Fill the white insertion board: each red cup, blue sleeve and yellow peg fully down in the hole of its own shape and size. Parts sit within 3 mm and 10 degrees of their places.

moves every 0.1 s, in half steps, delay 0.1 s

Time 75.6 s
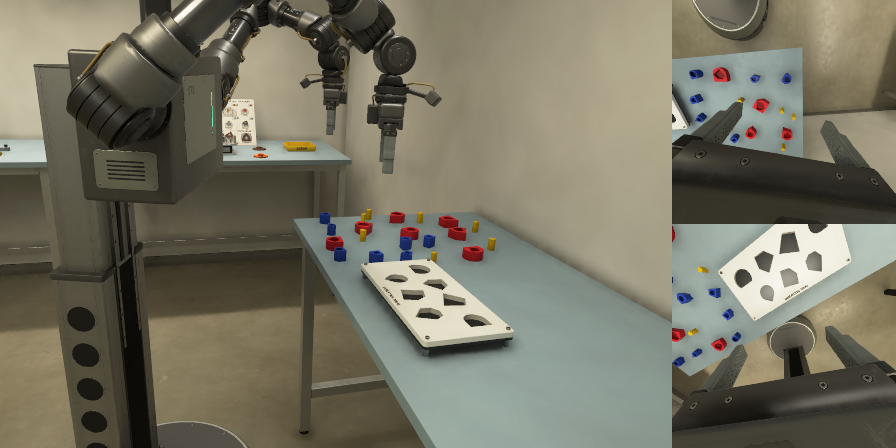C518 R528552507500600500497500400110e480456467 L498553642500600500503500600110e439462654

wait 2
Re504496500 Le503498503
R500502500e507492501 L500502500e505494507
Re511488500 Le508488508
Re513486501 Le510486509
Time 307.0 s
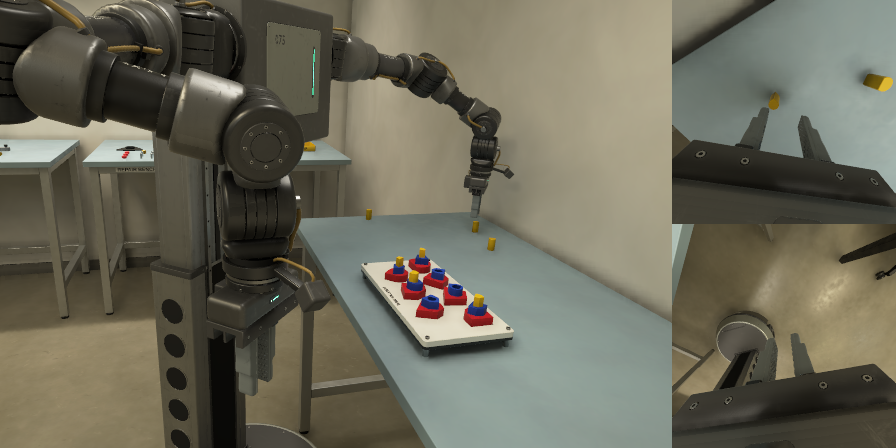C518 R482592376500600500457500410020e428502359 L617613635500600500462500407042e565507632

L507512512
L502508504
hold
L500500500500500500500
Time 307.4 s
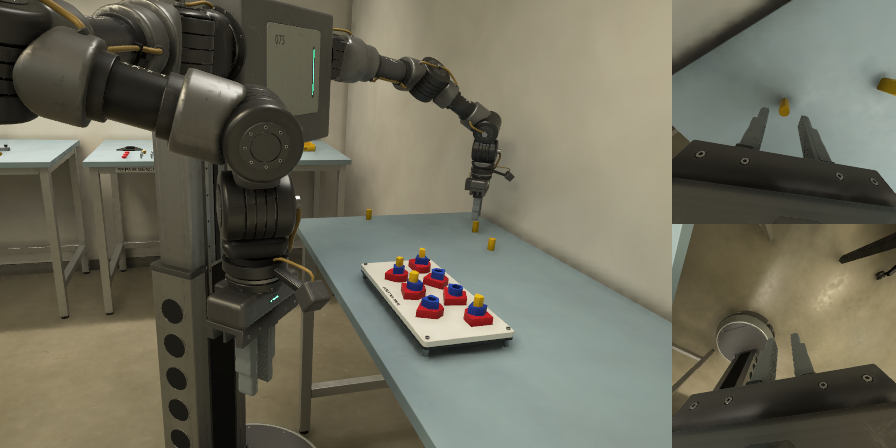C518 R482592376500600500457500410020e428502359 L619616637500600500461500408042e567510629

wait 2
L502506499500502500488
L502514499500506500500
L502526499500506500500
L502532499500504500500
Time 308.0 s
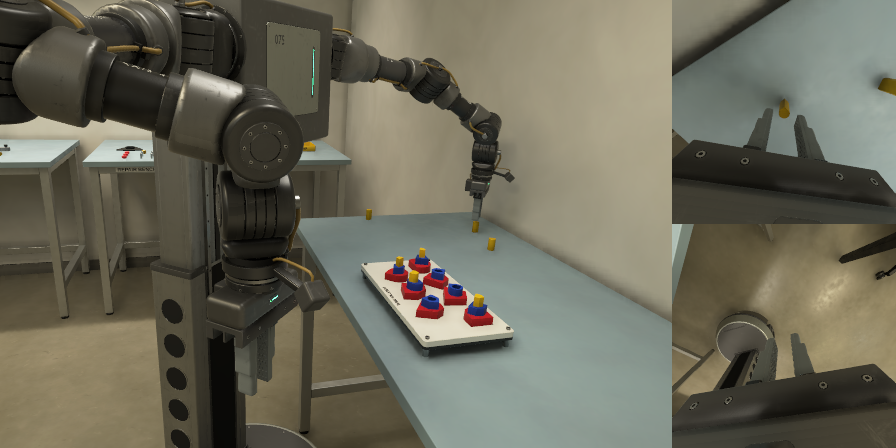C518 R482592376500600500457500410020e428502359 L619618637500600500459500409030e568513628

L502528499500502500500
L500518500
L500510500
hold
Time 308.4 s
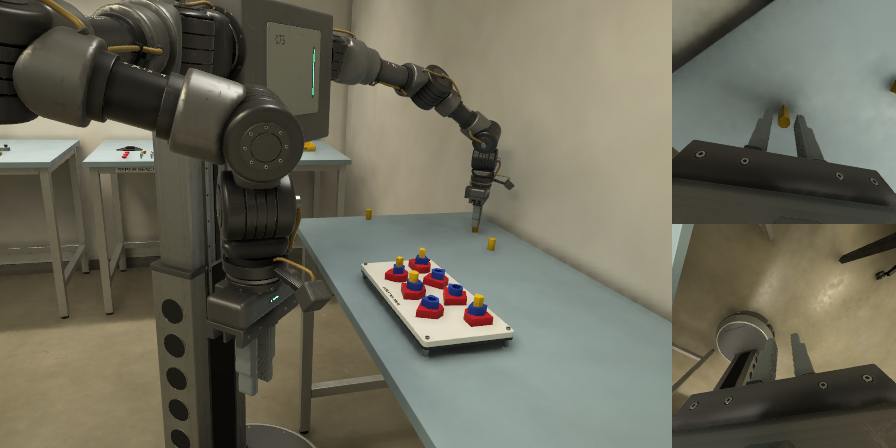C518 R482592376500600500457500410020e428502359 L619623637500600500458500409030e569516625

hold
L498500501500500500482
hold
hold
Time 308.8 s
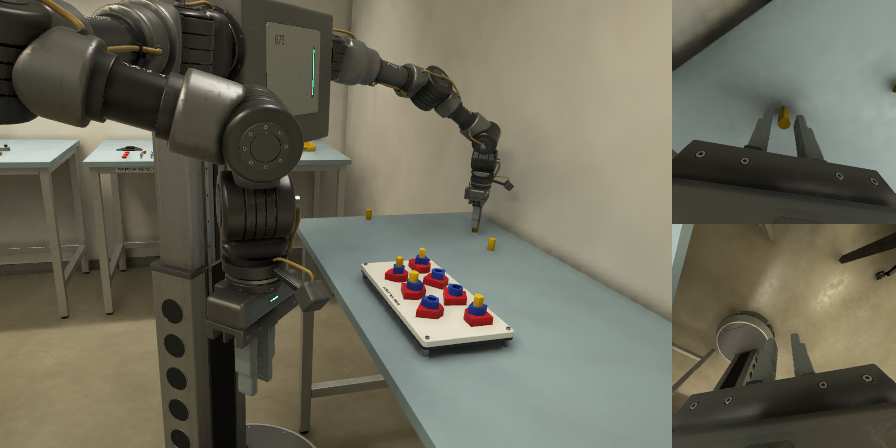C518 R482592376500600500457500410020e428502359 L619623637500600500458500409028e569516625

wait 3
L500498500500500500496
hold
hold
L500500500
hold
L500498500
L499484498
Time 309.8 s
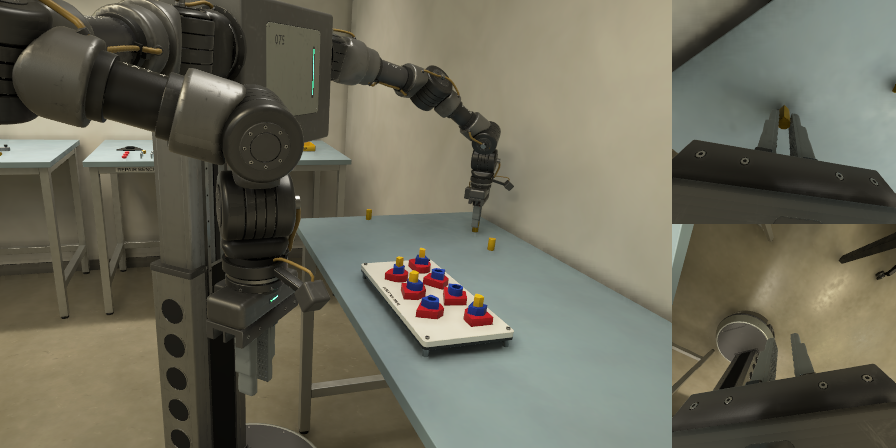C518 R482592376500600500457500410020e428502359 L619623637500600500458500409015e569516625

L496468491500496500500
L484454463500486500500
L471454432500474500500
L460464404500464500500
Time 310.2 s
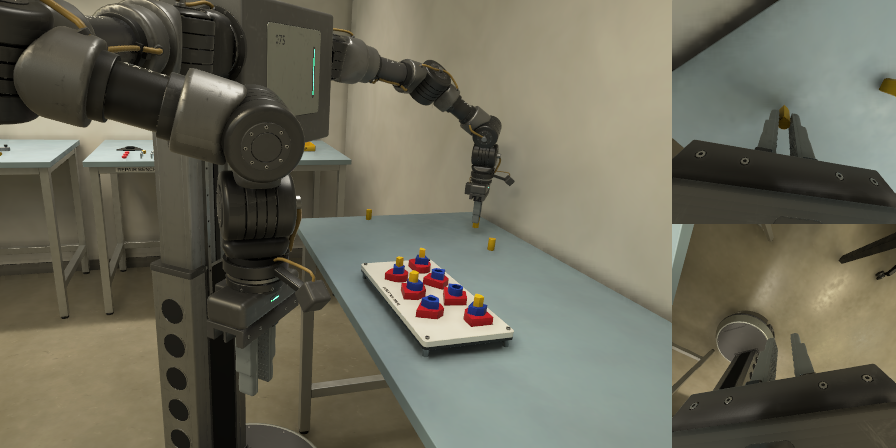C518 R482592376500600500457500410020e428502359 L618618634500600500462500408015e567511629

L455478389500458500500
L452486381499456503500
L451488379499456503500
L452488381498456501500
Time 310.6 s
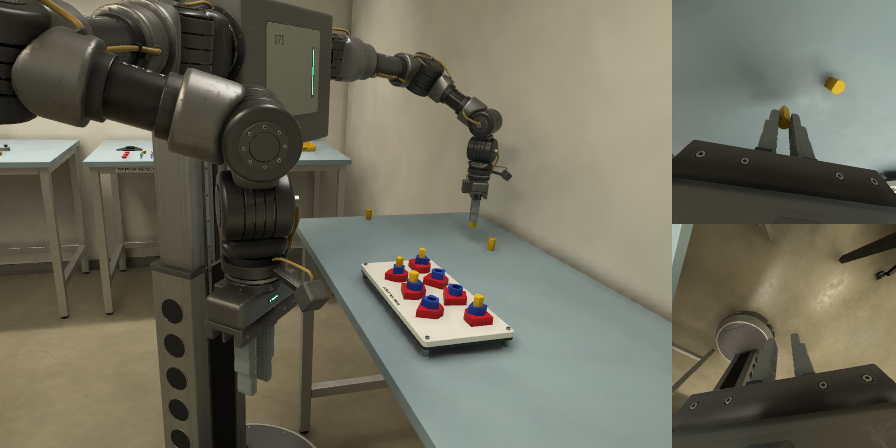C518 R482592376500600500457500410020e428502359 L608611610500600501493501400015e564507633

L451488379498454501500
L450488382498454501500
L450490382501454502500e537504448
L452490381501454502500
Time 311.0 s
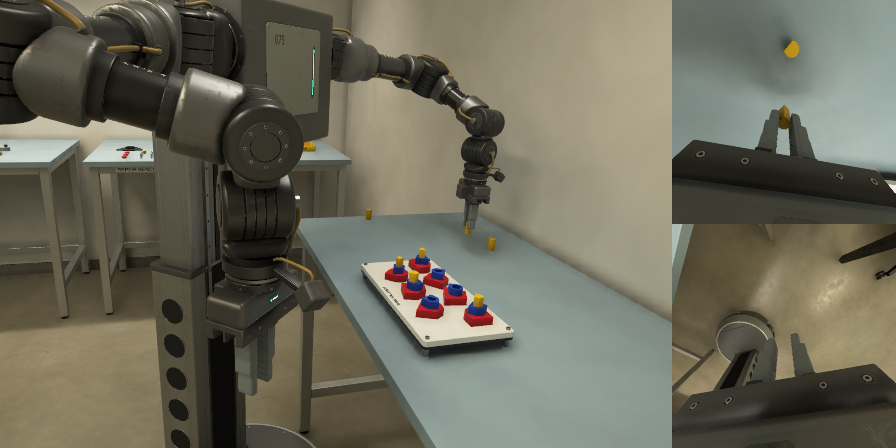C518 R482592376500600500457500410020e428502359 L598609585500600500526500403015e570509626

L452488381500454500500
L451488384500456500500
L451488379498454501500
L450488382499454503500e539512401
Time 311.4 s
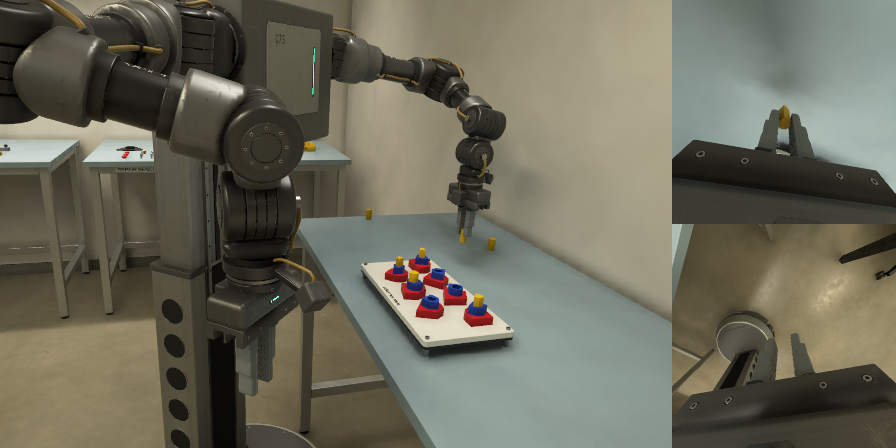C518 R482592376500600500457500410020e428502359 L589607563500600501552500415015e576510615

L450488382501454502500e540490390
L452488381500454500500e536482379
L452488381500454500500e528480375
L452488381500454500500e518486373
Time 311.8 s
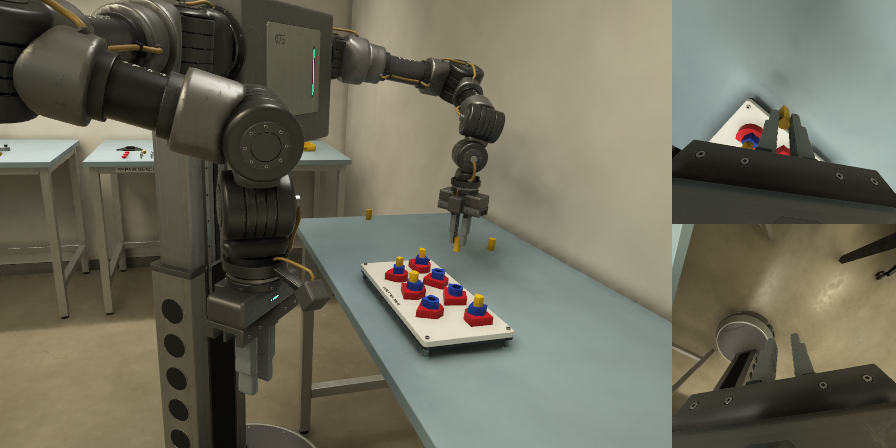C518 R482592376500600500457500410020e428502359 L578604535500600500579500439015e585509586

L452486381500454500500e509480366
L452486381500454500500e499482368
L451488384498456501500e489494375
L450488382498456501500e480486374
